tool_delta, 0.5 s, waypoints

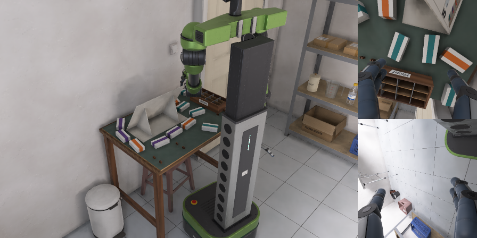R 579 1491 1772, 50 75 -42, -57 66 50, 126, tips 0 -75 146, 12 74 147, -12 74 147. L 68 1192 2203, 5 99 -11, -78 11 62, 124, tips 0 71 145, 12 -70 147, -12 -70 147. Base. Camera 2168, 0 55 83, 100 0 0

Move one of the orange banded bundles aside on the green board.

R500500500t500500500i500500500m500500500 L623629509503498422501t500500500i500500500m500500500 B500500500
